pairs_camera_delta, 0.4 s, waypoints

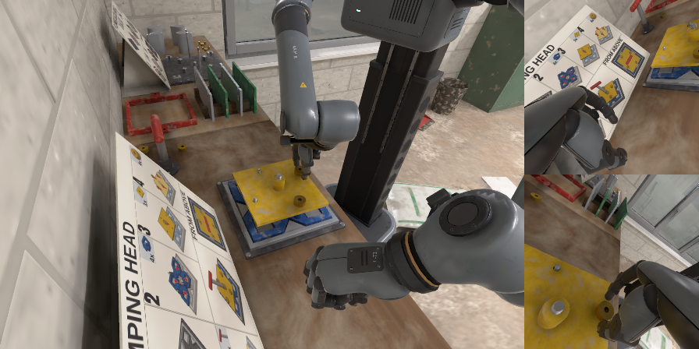R 100 -18 718, -2 75 66, -10 -66 74, 18, tips 17 22 123, 26 70 124, 6 44 74, -13 40 67. L 105 174 424, -2 75 66, 97 17 -16, 24, tips 17 -19 124, 26 -74 125, 6 -44 75, -13 -41 66. Camera 1324, 2 -75 -66

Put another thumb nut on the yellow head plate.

R: position x=+0 y=+1 z=+0 rotation rx=+0.1 ry=+1.1 rz=+1.0 grip=-12 thumb thumb_x=+0 thumb_y=+10 thumb_z=+0 index index_x=-1 index_y=-10 index_z=+0 middle middle_x=+0 middle_y=+0 middle_z=-1 ring ring_x=+0 ring_y=+0 ring_z=+0 | L: position x=+0 y=+0 z=+0 grip=+1 thumb thumb_x=+0 thumb_y=+0 thumb_z=+0 index index_x=+0 index_y=+0 index_z=+0 middle middle_x=+0 middle_y=+0 middle_z=+0 ring ring_x=+0 ring_y=+0 ring_z=+0
